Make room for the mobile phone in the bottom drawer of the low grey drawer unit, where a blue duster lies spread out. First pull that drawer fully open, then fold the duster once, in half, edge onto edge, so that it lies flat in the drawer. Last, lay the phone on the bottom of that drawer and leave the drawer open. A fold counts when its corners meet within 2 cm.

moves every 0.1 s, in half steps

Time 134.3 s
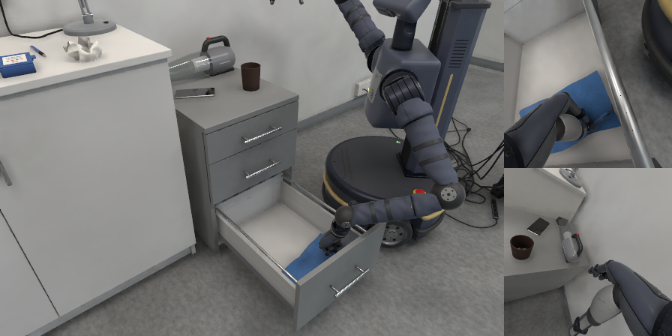C534 R532564645500600500401500513096t515488623i521606624m504606625r487607622l472604602e599566689 L574757483539591484575458449000t508451623i519457623m506455564r490457556l478458551e642669462

L517458490e524474487
L497434495t509486496i502510495
L474422504500500502500
L443434515501500506500
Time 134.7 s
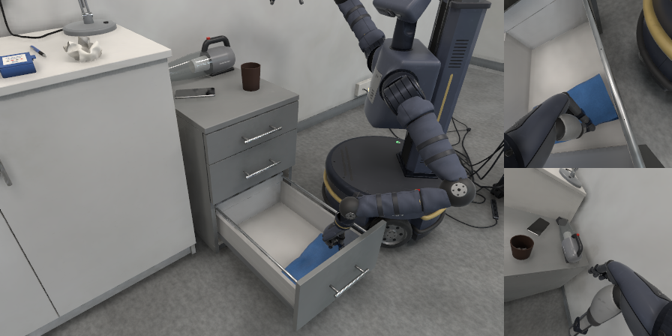C534 R532564645500600500401500513096t515488623i521606624m504606625r487607622l472604602e599566689 L573744482538591484576459449000t507452623i518458622m506454564r490457556l478458551e644663458

L419452522502500511500t508505501i499492503m501502502r499501502l501501502
L406462525503500513500m500503505r500502505l501502505
L403466526505500514500m500502507r500502507l501502506
L403468526503500513500t506505501m500501507r500501506l500501505
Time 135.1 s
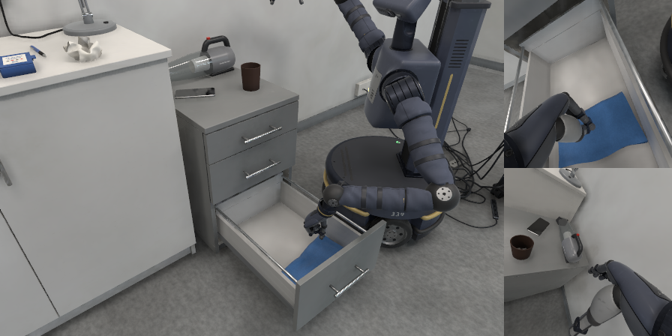C534 R532564645500600500401500513096t515488623i521606624m504606625r487607622l472604602e599566689 L554735487530594486579467448000t508453622i518456623m506456568r490459561l479460555e632668458

L403470526503498513500m500500505r500500504l500500504e432530517
L406470525503498513500i500493503m500500503e436528520
L414472523503500513500m500500502r500500502e440522519
L432478519504500511500
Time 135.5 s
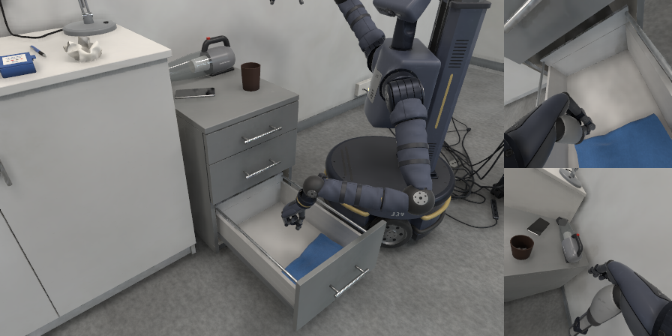C534 R532564645500600500401500513096t515488623i521606624m504606625r487607622l472604602e599566689 L533728493521597488582476448000t508453622i519455624m506456573r490459565l479461559e617673461

L454484514502500509500t505505502i500493502
L478492507
Li500493503
Lt504504502
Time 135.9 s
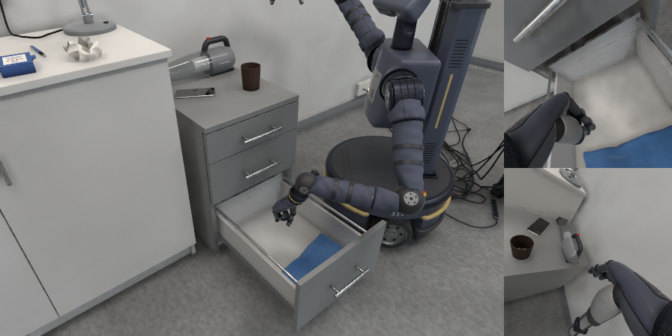C534 R532564645500600500401500513096t515488623i521606624m504606625r487607622l472604602e599566689 L527726495518598489583479448000t508453622i519456623m506457574r490459566l479461559e612675463

Lt504504501i501493502
Lt504501500i502496502m500500499r500500499l500500499
L500492500t504503501i502495502m500500498r500500498
L498470501500504502500t502519504i500480505m500500499r500500499
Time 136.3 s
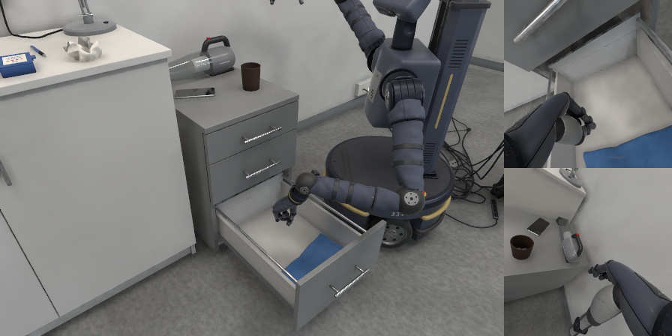C534 R532564645500600500401500513096t515488623i521606624m504606625r487607622l472604602e599566689 L527726495517598489583479448000t509453621i521455624m506457573r490459565l478460559e613675463

L493444503499508506500t501542505i500459505m500500501r500500501l501500501
L489418504498510508500t501552502i501449502
L489402504498510508500t502541498i499457497
L489396504498512508500i497476495
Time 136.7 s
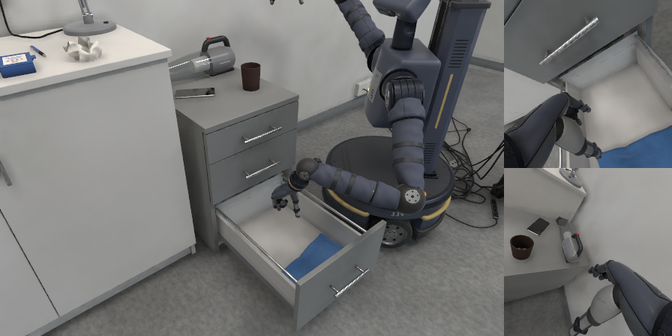C534 R532564645500600500401500513096t515488623i521606624m504606625r487607622l472604602e599566689 L525709496511598487580483443055t510502625i521407628m506457574r490459566l479461559e610669458

L489396504498514508500t503508498i496489497
L488396505498514508500e465470482
L486394505498512508500i498498499e462472485
L487394503498512508500t501500500
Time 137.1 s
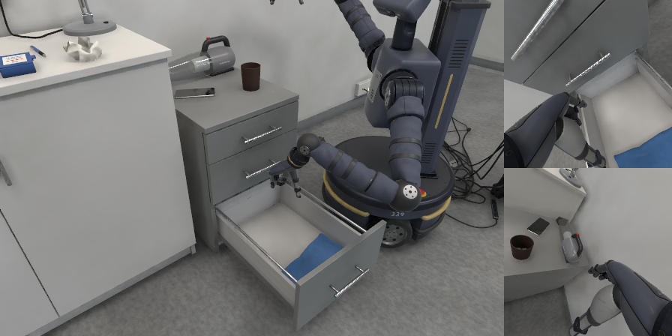C534 R532564645500600500401500513096t515488623i521606624m504606625r487607622l472604602e599566689 L522689496504599484575487436068t513510623i517397625m506457574r490459566l479461559e602662453

L489396504498512508500
L489396504498512508500
L488396505498514508500t501500500i499500500
L486396505498514508500
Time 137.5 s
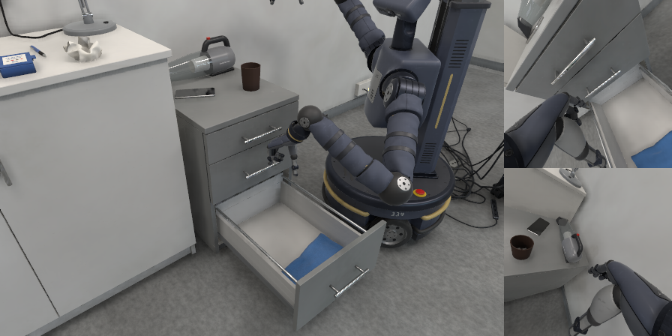C534 R532564645500600500401500513096t515488623i521606624m504606625r487607622l472604602e599566689 L519663497495598482569491428068t514510623i516397625m506457574r490459566l479461559e593653450

L486396505500512508500
L486396507500512510500e443460507
L481398510498514510500
L473400520498516510500e435448513
